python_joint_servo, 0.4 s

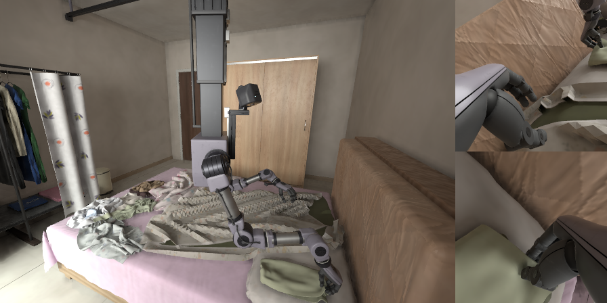R joints 17 5 80 1 -73 9, 542 -313 583, -21 4 -98, 96 -16 -22, 2, tips 14 36 124, 21 52 126, 5 54 126, -11 50 122, -29 52 110. L joints 0 15 119 53 -66 -36, 496 189 723, 30 -31 -90, -63 64 -43, 46, tips 14 -16 124, 23 -77 125, 5 -77 125, -13 -77 122, -34 -78 110. Torso joints 278. Base. Camera 132 -1010 1380, -5 97 -25, 100 5 1
right.servo_j([0.302, 0.079, 1.399, 0.015, -1.279, 0.164])
right.gripper.move(0.002)
right.move_thumb(0.014, 0.036, 0.124)
right.move_index(0.021, 0.052, 0.126)
right.move_middle(0.005, 0.054, 0.126)
right.move_ring(-0.011, 0.050, 0.122)
right.move_little(-0.029, 0.052, 0.110)
left.servo_j([0.006, 0.254, 2.070, 0.925, -1.150, -0.628])
left.gripper.move(0.046)
left.move_thumb(0.014, -0.016, 0.124)
left.move_index(0.023, -0.077, 0.125)
left.move_middle(0.005, -0.077, 0.125)
left.move_ring(-0.013, -0.077, 0.122)
left.move_little(-0.034, -0.078, 0.110)
torso.move(0.278)
base.move(0.000, 0.000, 0.000)

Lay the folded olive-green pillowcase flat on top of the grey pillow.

right.servo_j([0.301, 0.079, 1.401, 0.014, -1.277, 0.164])
right.gripper.move(0.011)
right.move_thumb(0.015, 0.034, 0.124)
right.move_index(0.021, 0.060, 0.125)
right.move_middle(0.005, 0.060, 0.125)
right.move_ring(-0.012, 0.060, 0.121)
right.move_little(-0.031, 0.061, 0.109)
left.move_thumb(0.015, -0.016, 0.124)
left.move_little(-0.035, -0.078, 0.110)
